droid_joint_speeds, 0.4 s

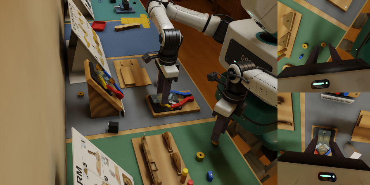R joints 105 39 -94 117 -77 90 -94, 380 -132 56, 0 0 -100, -15 -99 0, 51. L joints 118 36 -101 134 110 -79 31, 283 112 56, 1 0 -100, -89 -45 -1, 44. Torso joints 203. Base. Camera 780 531 700, -31 -71 -64, -93 37 5

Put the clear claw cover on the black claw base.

[0.01, 0.00, -0.07, 0.00, -0.02, -0.06, -0.01, 0.68, 0.00, 0.00, 0.00, 0.00, 0.00, 0.00, 0.00, 0.66, 0.000, 0.000, 0.000, 0.000]
